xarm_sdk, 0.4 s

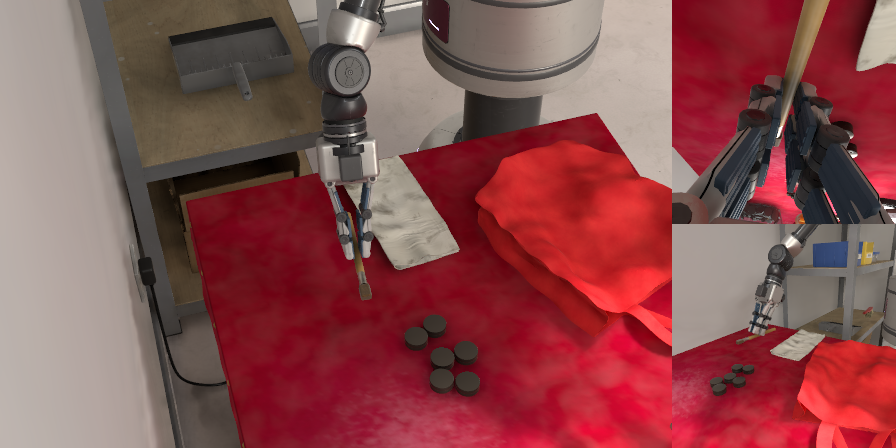R 463 537 81, 7 49 -87, -99 13 -1, 10. Camera 722 1575 1233, -15 -68 -72, -96 26 -4
arm.set_servo_cartesian([462.6, 537.4, 80.8, -179.6, 29.3, -97.2])
arm.set_gripper_position(74)

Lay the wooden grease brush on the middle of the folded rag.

arm.set_servo_cartesian([400.1, 460.5, 78.5, -179.6, 29.0, -86.0])
arm.set_gripper_position(1)
